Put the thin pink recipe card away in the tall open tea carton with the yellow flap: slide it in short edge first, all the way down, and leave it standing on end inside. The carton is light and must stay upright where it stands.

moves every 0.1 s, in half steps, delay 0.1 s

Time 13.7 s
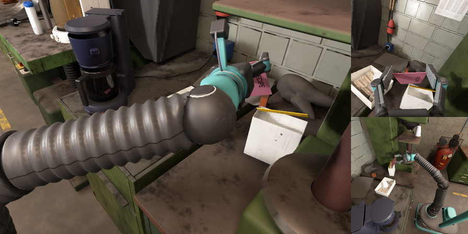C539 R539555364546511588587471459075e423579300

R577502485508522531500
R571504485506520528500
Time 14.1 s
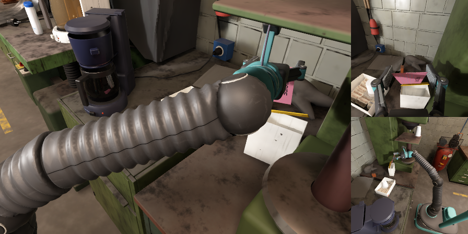C539 R556556361555519581583494445075e436583302

R516502497
R504500498500502502500
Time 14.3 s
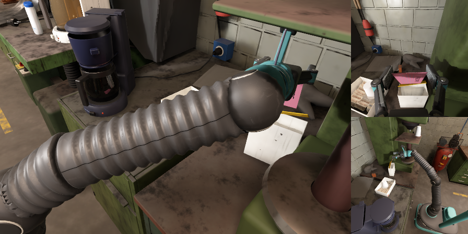C539 R558556360557520580582497443075e437583302

R500500500
hold
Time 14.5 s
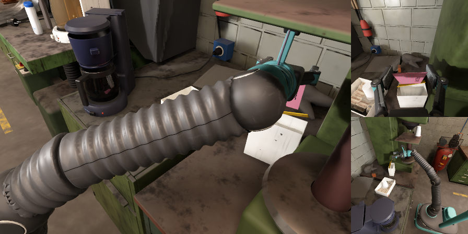C539 R558556360557520580582497442075e437583302

hold
R500510502500500502500
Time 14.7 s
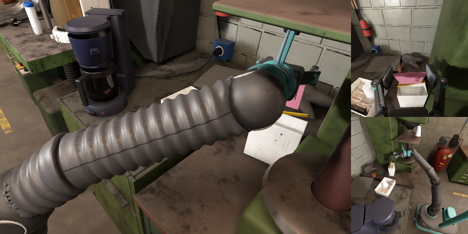C539 R558556360557520580582497442075e437583302

R502524504498500504500
R504544506495500508500
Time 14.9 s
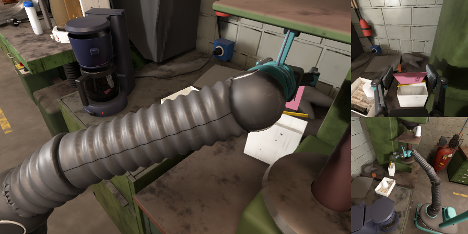C539 R558559361556522579582498442075e437583302

R505562508491502509500
R507572511489502511500
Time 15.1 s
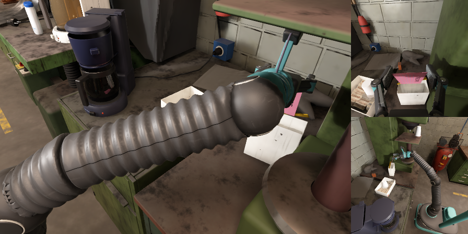C539 R559565361556526579581499442075e436583302

R509574513489502513500
R511572513487502515500
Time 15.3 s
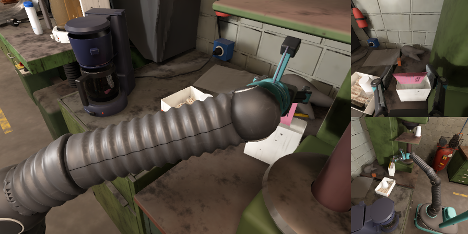C539 R560572363556531577581500442075e436583303

R513568515487502513500
R511558513489502513500
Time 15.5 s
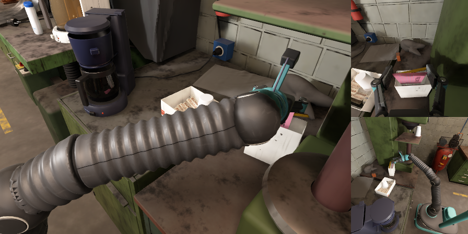C539 R561581365554539575581502441075e438584304

R509550511491502511500
R508538507491502509500
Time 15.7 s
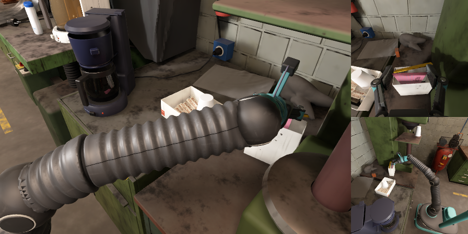C539 R562586366553543573580503440075e439584305

R508534507493502510500
R508530505493504512500
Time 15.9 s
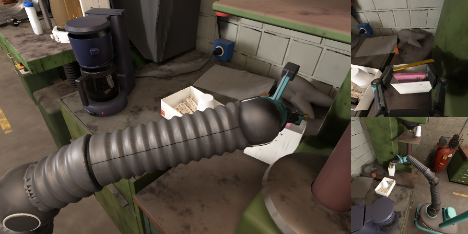C539 R563589366552546572579505439075e441585305

R506528504493504512500
R504520504493502508500
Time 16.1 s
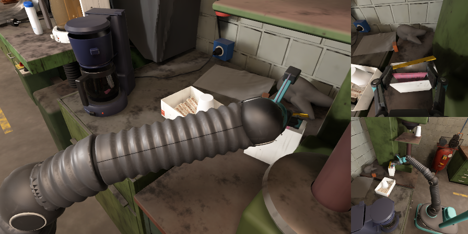C539 R564592366551550570578506438075e442586306

R504512502496500504500
hold
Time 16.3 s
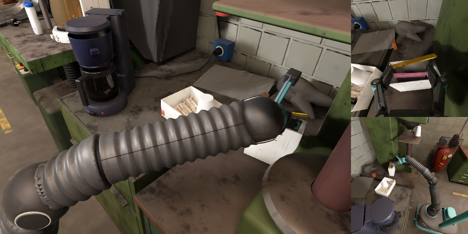C539 R564593367551552569578506438075e443586306

R502502500500500502500
hold
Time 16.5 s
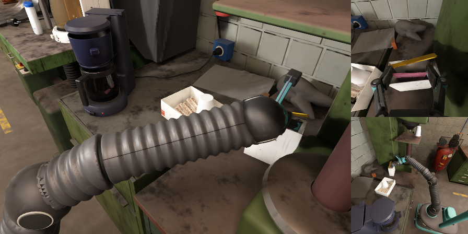C539 R564593367550552569578507438075e443586307

hold
hold
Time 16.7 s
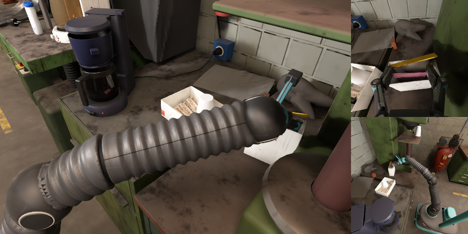C539 R564593367550552569578507438075e444586307

R500500500500500500514
R500500500500500500505
hold
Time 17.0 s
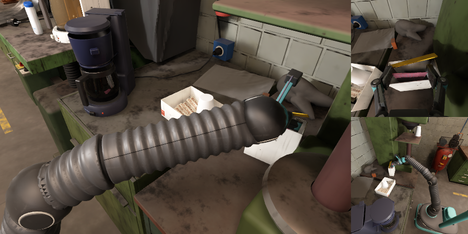C539 R564593367550552569578507438078e444586307

hold
R498496500502500498500
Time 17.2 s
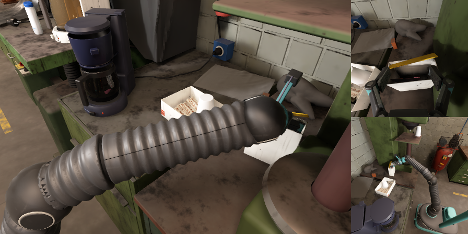C539 R564593367550552569578507438080e444586307

R496492500502500496500
R496486498502498494500
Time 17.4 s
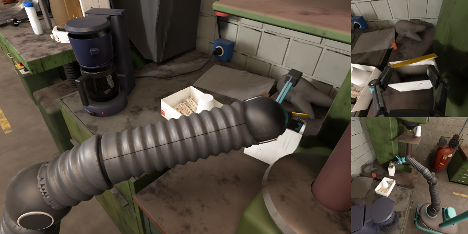C539 R564592367551550570578506438080e443586306

R494480496505498492500
R494474494507498490500
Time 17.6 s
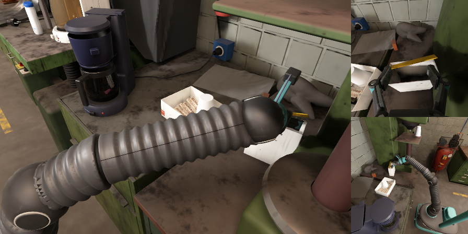C539 R563591366551549571579505439080e442586306

R492468493507498490500
R489460491507498490500
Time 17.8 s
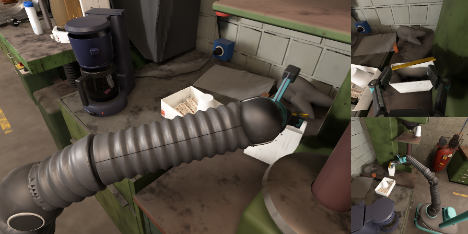C539 R563588366553545572580504439080e440585305

R479448488507498490500
R467442482505500490511
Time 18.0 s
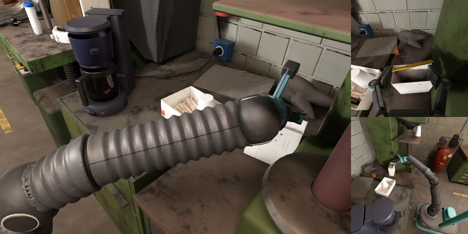C539 R561582365554541574580503440080e438584304

R454446477505500492500
R451460479505500492516
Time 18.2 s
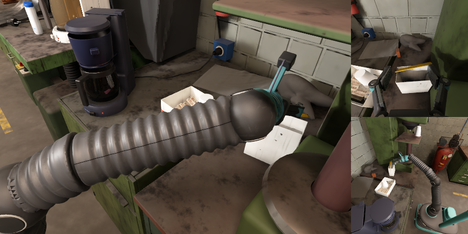C539 R556576362555539574580501440083e433582303

R461476485
R478490492
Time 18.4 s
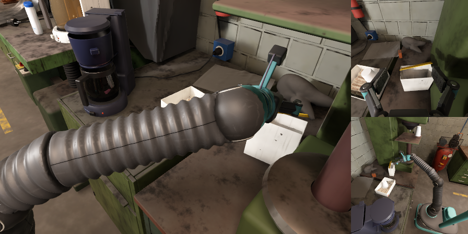C539 R551573360556536574580500440096e428580302

R492496497
R498500500
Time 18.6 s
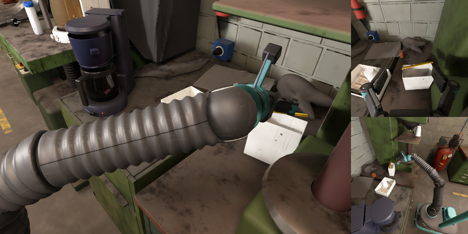C539 R551573360556537574580500440096e427580301

hold
R500500500500500498500
hold
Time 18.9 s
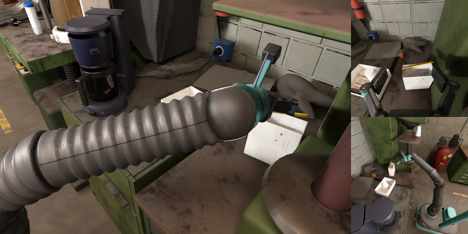C539 R551573360556536574580500440096e427580301

hold
hold
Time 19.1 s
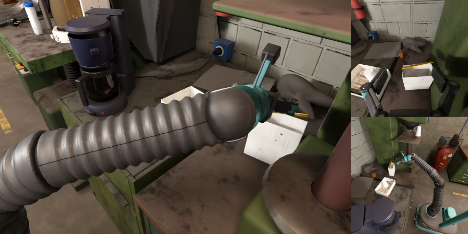C539 R551573360556536574580499440096e427580301

hold
hold
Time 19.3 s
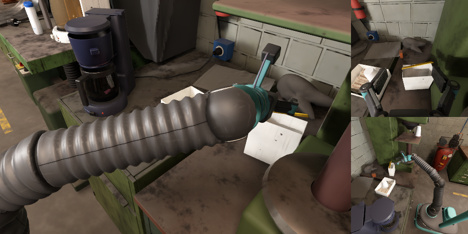C539 R551573360556536574580499440096e427580301

hold
hold
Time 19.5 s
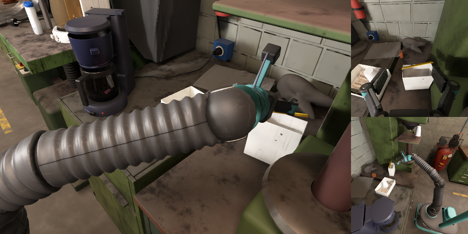C539 R551573360556536574580499440096e427580301

hold
hold
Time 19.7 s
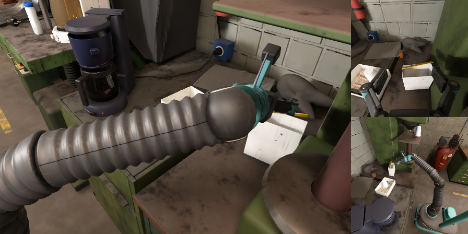C539 R551573360556536574580499440096e427580301

done
